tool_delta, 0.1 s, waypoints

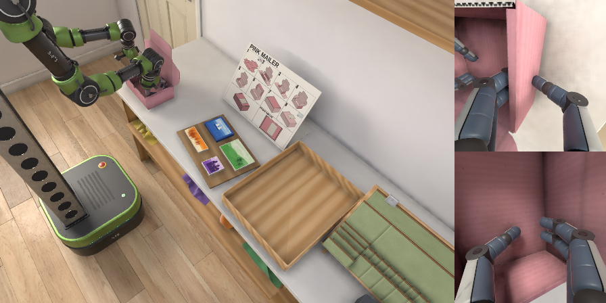R -297 1059 1163, 17 88 45, 71 -43 56, 28, tips 0 -23 145, 12 22 147, -12 22 147. L -409 1057 1273, 27 90 -34, -56 43 71, 4, tips 0 10 141, 12 -11 144, -12 -12 144. Base. Camera 1089, 3 80 60, 100 -4 0

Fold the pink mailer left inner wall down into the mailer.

R499492507501500500522t500478503i500500500m500500500 L498498503475500500507t500504500i500496500m500496500 B501500500
